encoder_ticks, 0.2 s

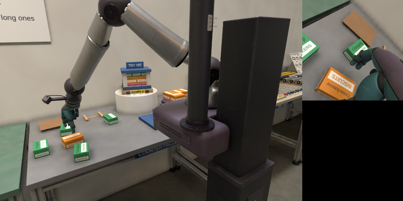R joints -66 54 -25 89 -26 14 71, 500 405 913, 0 -1 -100, 99 15 0, 74, tips 15 2 125, 24 91 125, 6 91 125, -10 40 67, -22 39 60. Torso joints 756. Base. Camera -392 490 1275, 82 -49 -29, -52 -86 -3
1298,2667,1762,3061,1753,2209,2853,74,15,2,125,24,91,125,6,91,125,-10,40,67,-22,39,60,756,0,0,2048

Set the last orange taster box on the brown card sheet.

1294,2684,1755,3059,1756,2194,2862,74,15,2,125,24,92,125,6,91,125,-10,40,67,-21,39,60,756,0,0,2048
